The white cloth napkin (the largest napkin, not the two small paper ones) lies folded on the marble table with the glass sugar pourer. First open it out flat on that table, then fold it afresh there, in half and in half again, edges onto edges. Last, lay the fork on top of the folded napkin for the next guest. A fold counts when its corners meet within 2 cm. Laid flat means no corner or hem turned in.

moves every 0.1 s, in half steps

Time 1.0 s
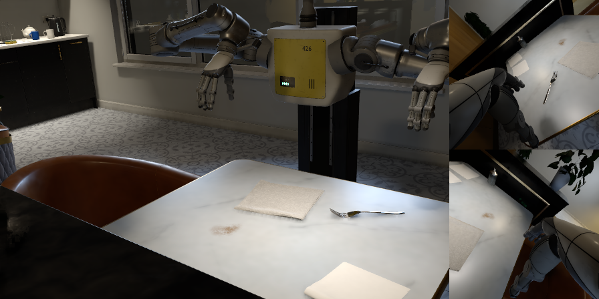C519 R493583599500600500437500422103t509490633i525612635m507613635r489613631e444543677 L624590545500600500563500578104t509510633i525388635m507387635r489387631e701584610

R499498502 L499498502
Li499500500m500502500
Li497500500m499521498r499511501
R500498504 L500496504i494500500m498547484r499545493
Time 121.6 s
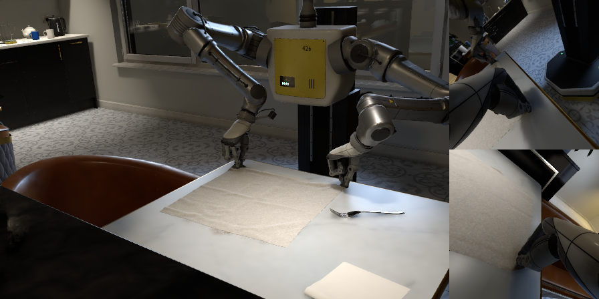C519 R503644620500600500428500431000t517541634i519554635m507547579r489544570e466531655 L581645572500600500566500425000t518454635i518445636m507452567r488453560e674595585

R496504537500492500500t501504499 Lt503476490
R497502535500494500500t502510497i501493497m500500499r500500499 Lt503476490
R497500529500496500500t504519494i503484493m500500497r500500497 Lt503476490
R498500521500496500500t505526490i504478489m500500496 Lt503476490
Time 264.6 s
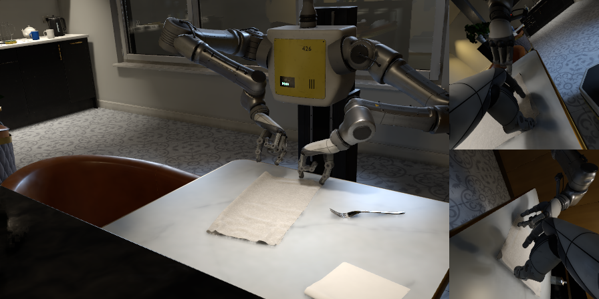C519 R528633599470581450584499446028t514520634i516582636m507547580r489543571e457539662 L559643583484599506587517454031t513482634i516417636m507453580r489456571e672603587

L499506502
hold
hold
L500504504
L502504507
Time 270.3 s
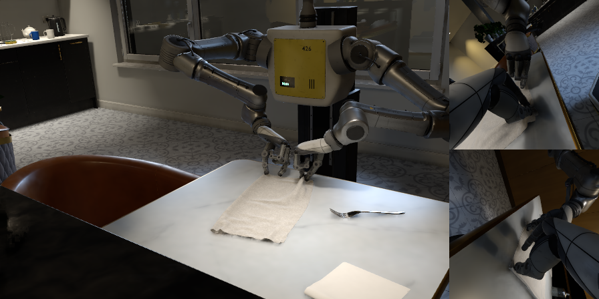C519 R532644600475578443589495454016t515528634i516573635m507547580r489544572e454553661 L553644588479598507589522460000t517461635i519447635m507452568r489454561e670608589

R499504502t500504500i500496500 Lt503472489
R499514502t501505500i500495500 Lt503472489
R501516503i501495500 Lt503472489
R504512501t501504500i501494500 Lt503472489
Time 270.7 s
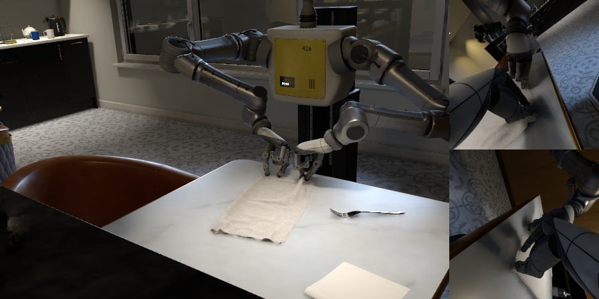C519 R532645600475578443589495454011t515530634i517569636m507547580r489544572e454555661 L553644588479598507589522460000t517461635i519446635m507452568r489454560e670608589

R504512500i501495500 Lt503472489
R504514500t501505500i500495500 Lt503472489
R507514498t501507500i500495500 Lt503472489
R507512498501500496500i500494500 Lt503472489
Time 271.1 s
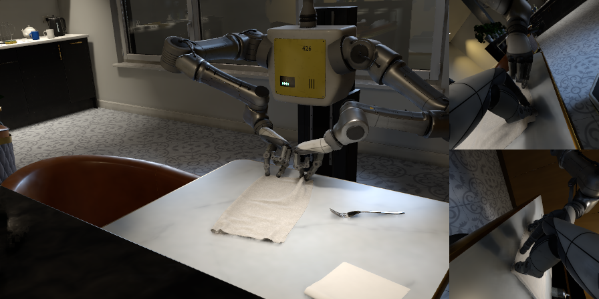C519 R533645600474578443589496454011t515527635i517562636m507547580r489544572e456554660 L553644588479598507589522460000t517461635i519446635m507452568r489454560e670608589

R506512496t502511499i501494500 Lt503472489
R506512496t502513499i501494500 Lt503472489
R506510496t503515499i501494499 Lt503472489
Rt503517498i501494498 Lt503472489
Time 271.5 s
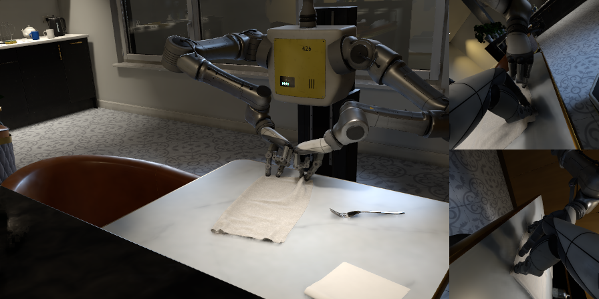C519 R534645599473578444589497454010t514524637i518555636m507547580r489544572e457554658 L553644588479598507589522460000t517461635i519446635m507452568r489454560e670608589

R503510497t503520498 Lt503472489
Rt504521497 Lt503472489
Rt504521497 Lt503472489
Rt504522497 Lt503472489
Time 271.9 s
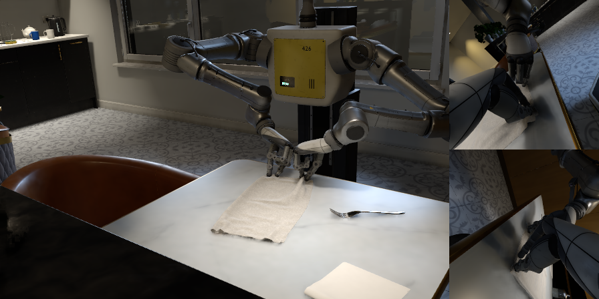C519 R534645599473578444589497454005t514528637i519551634m507547580r489544572e457554658 L553644588479598507589522460000t517461635i519446635m507452568r489454560e670608589

Rt504522497 Lt503472489
Lt503472489
Ri499502501 Lt503472489
Rt503520495i499500500m500500499r500500499 Lt503472489
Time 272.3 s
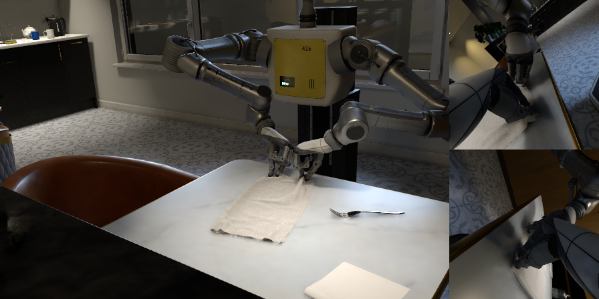C519 R534645599473578443589497454000t515533638i518552635m507547580r489544572e457554658 L553644588479598507589522460000t517461635i519446635m507452568r489454560e670608589

Rt503520495i500499499m500500497r500500497 Lt503472489
Ri500498499m500500496 Lt503472489
Rt503525493i501492497r500500497 Lt503472489
Rt504534488i503483492m500500497r500500497 Lt503472489
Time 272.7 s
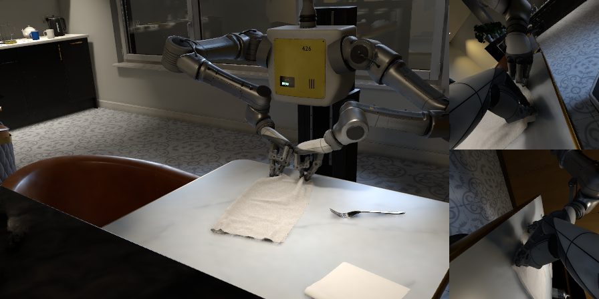C519 R534645599474578443589496454000t516537637i519551634m507547576r489544568e457554658 L553644588479598507589522460000t517461635i519446635m507452568r489454560e670608589

Rt505538485i504479489m500500497r500500497 Lt503472489
Rt505535486m500500497r500500497 Lt503472489
Rt504535486i503482491m500500497r500501497 Lt503472489
Rt504535486m500500497r500501497 Lt503472489
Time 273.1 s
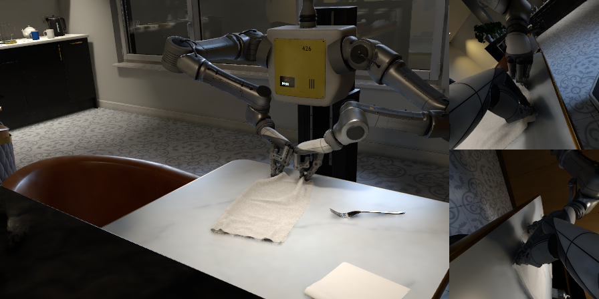C519 R534645599474578443589496454000t517540637i519549633m507547573r489544564e457554658 L553644588479598507589522460000t517461635i519446635m507452568r489454560e670608589

Rt505536486m500500497r500501497 Lt503472489
Rt505538486i504479489m500500497 Lt503472489
Rt505538486m500501498r500501498 Lt503472489
Rt505537486m500501498 Lt503472489
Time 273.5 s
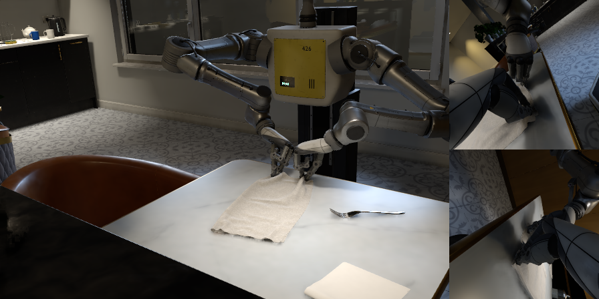C519 R534645599474578443589496454000t517540637i519549634m507547569r489545561e457554659 L553644588479598507589522460000t517461635i519446635m507452568r489454560e670608589

Rt505537485i504478488m500501499r500502499 Lt503472489
Rt505537485 Lt503472489
Rt505537485 Lt503472489
Rt505537485 Lt503472489
Rt505537485 Lt503472489
Rt505537485 Lt503472489
Rt505537485 Lt503472489
Rt505537485 Lt503472489
Rt505537485 Lt503472489
Rt505537485 Lt503472489
Rt505537485 Lt503472489
Rt505537485 Lt503472489
Rt505537485 Lt503472489
Rt505537485 Lt503472489
Rt505537485 Lt503472489
Rt505537485 Lt503472489
Rt505537485 Lt503472489
Rt505537485 Lt503472489
Rt505537485 Lt503472489
Rt505537485 Lt503472489
Rt505537485 Lt503472489
Rt505537485 Lt503472489
Rt505537485 Lt503472489
Rt505537485 Lt503472489
Rt505537485 Lt503472489
Rt505537485 Lt503472489
Rt505537485 Lt503472489
Rt505537485 Lt503472489
Rt505537485 Lt503472489
Rt505537485 Lt503472489
Rt505537485 Lt503472489
Rt505537485 Lt503472489
Rt505537485 Lt503472489
R501510503t504532488i503483491m500500501r500499501 Lt503472489
R501506503t501511495i500502499m500499505r500498504 L499500502t503472489
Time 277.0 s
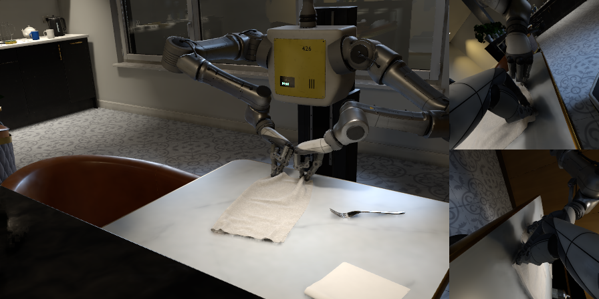C519 R534645599474578443589496454000t517540637i519550634m507548569r489546561e457554659 L553644588479598507589522460000t517461635i519446635m507452568r489454560e670608589

R501498503t497487498i497525503m500501508r500496508 L499496502t503472489
R499490502t497481498i497534502m500499510r500498507 L501490503t503472489
R494482504t496476498i497526501m500499507r500499506 L501484503t503472489
R490478509t498487499i499511499r500500504 L500482504t503472488
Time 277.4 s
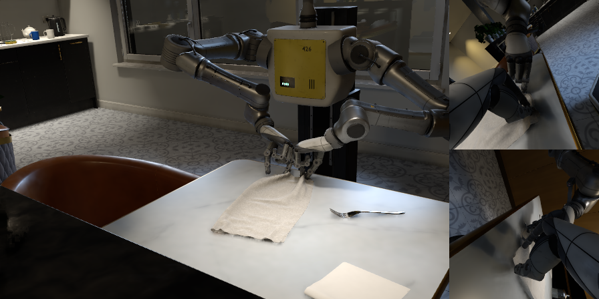C519 R534643599475579443589495454027t514520634i516581636m507547579r489543570e456552659 L553642588479598507589522460000t517461635i519446635m507452568r489454560e670607588

R488482510 L499484504t503472488
R489488506i500501500 L499488502t503472489
R492494505t500501500 Lt503472489
Lt503472489
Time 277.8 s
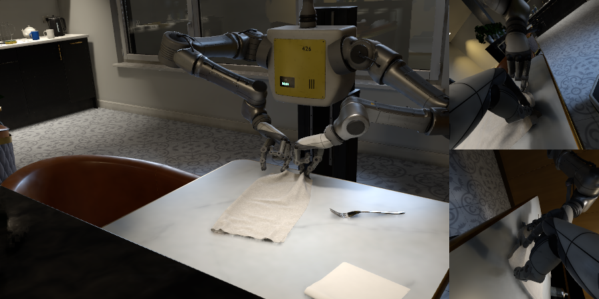C519 R532641600475579443589495454030t513519634i516582635m507547580r489543571e455550661 L553640588479597507589522460000t517461635i519446635m507452568r489454560e670606587

Lt503472488
Lt503472488
Lt503472488
Lt503472489
Lt503472489
Lt503472489
Lt503472488
Lt503472488
Lt503472488
Lt503472489
Lt503472489
Lt503472488
Lt503472488
Lt503472488
Lt503472489
Lt503472489
Lt503472489
Lt503472488
Lt503472488
Lt503472488
Lt503472489
Lt503472489
Lt503472488
Lt503472488
Lt503472488
Lt503472489
Lt503472489
Lt503472488
Lt503472488
Lt503472488
Lt503472489
Lt503472489
Lt503472489
Lt503472488
Lt503472488
Lt503472488
Lt503472489
Lt503472489
Lt503472488
Lt503472488
Lt503472488
Lt503472489
